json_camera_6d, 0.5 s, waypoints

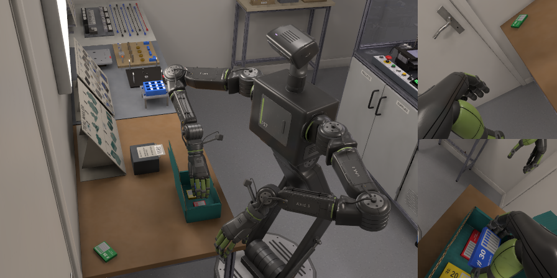R -27 188 1727, -4 80 59, 26 58 -77, 72, tips 15 7 125, 21 94 126, 3 94 125, -12 94 121, -28 92 108. L 75 342 1431, -3 80 61, 92 -22 33, 72, tips 15 -3 125, 21 -90 125, 4 -90 125, -12 -91 122, -27 -93 108. Base. Camera 1278, 4 -80 -60
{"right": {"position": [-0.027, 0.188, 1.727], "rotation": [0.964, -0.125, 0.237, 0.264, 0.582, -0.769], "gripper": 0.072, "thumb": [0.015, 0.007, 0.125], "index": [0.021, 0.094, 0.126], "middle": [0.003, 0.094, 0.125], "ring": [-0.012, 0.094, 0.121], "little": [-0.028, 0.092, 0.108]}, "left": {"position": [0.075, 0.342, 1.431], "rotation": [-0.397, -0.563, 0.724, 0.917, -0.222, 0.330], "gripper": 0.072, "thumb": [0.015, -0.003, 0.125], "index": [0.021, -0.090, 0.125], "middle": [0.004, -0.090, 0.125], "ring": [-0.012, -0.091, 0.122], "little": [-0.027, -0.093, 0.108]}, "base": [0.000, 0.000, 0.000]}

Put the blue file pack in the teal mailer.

{"right": {"position": [-0.032, 0.243, 1.754], "rotation": [0.964, -0.125, 0.236, 0.264, 0.582, -0.769], "gripper": 0.058, "thumb": [0.014, 0.026, 0.124], "index": [0.021, 0.084, 0.127], "middle": [0.004, 0.087, 0.125], "ring": [-0.012, 0.091, 0.121], "little": [-0.028, 0.092, 0.108]}, "left": {"position": [0.075, 0.342, 1.430], "rotation": [-0.397, -0.562, 0.725, 0.917, -0.222, 0.330], "gripper": 0.072, "thumb": [0.015, -0.003, 0.125], "index": [0.021, -0.091, 0.125], "middle": [0.004, -0.090, 0.125], "ring": [-0.012, -0.091, 0.122], "little": [-0.027, -0.093, 0.108]}, "base": [0.000, 0.000, 0.000]}
